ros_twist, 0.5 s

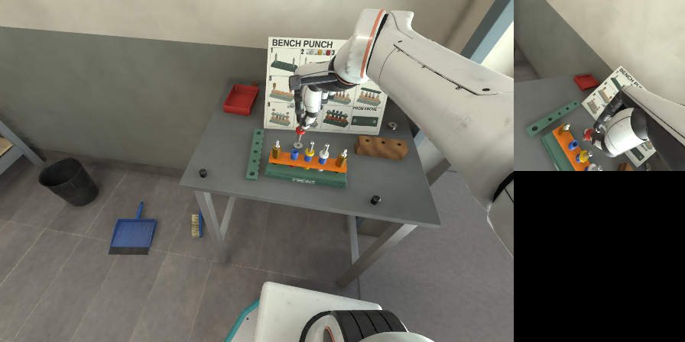R 526 148 197, 7 2 -100, 91 40 7, 0, tips 21 51 176, 23 78 178, 9 64 89, -14 61 79, -31 59 72. Base. Camera 15 171 597, 62 12 -78, 19 -98 0

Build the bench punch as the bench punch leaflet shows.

twist: {linear: {x: -0.017, y: 0.012, z: -0.030}, angular: {x: 0.00, y: 0.00, z: 0.00}}
gripper: {position: 0.000}
thumb: {thumb_x: 0.000, thumb_y: 0.000, thumb_z: 0.000}
index: {index_x: 0.000, index_y: 0.000, index_z: 0.000}
middle: {middle_x: 0.000, middle_y: 0.000, middle_z: 0.000}
ring: {ring_x: 0.000, ring_y: 0.000, ring_z: 0.000}
little: {little_x: 0.000, little_y: 0.000, little_z: 0.000}
cmd_vel: {linear: {x: 0.000, y: 0.000}, angular: {z: 0.000}}
